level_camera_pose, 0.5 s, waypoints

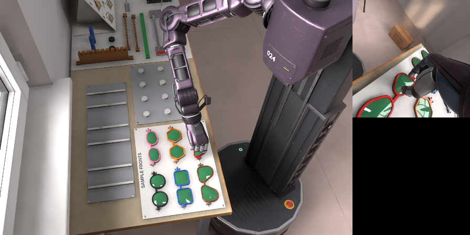R 90 1093 645, -1 100 -3, 40 -2 -92, 14, tips 13 20 104, 13 57 105, 5 36 62, -8 34 55, -18 32 50. Base. Camera 1119, 0 82 58, 100 -1 0
R522773411499600497540498408014t500500500i500500500m500500500r500500500l500500500 B500500500

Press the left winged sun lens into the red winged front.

R522773411499600497540498408004t499506500i500493500r500500499
